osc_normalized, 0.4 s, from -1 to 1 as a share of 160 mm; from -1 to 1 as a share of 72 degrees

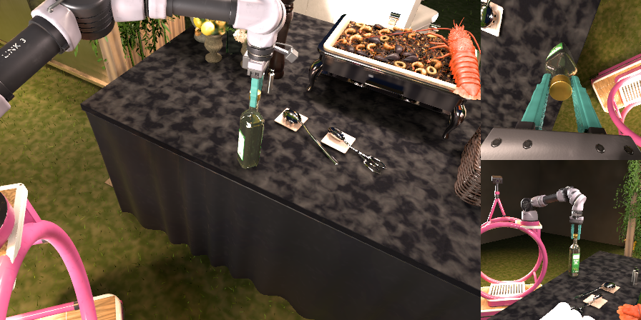R 475 -782 270, 0 0 -100, -83 56 0, 31. Camera -274 -489 890, 63 -22 -74, -27 -96 6

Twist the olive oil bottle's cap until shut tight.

[0.000, 0.000, 0.000, 0.000, 0.000, 0.000, -0.16]
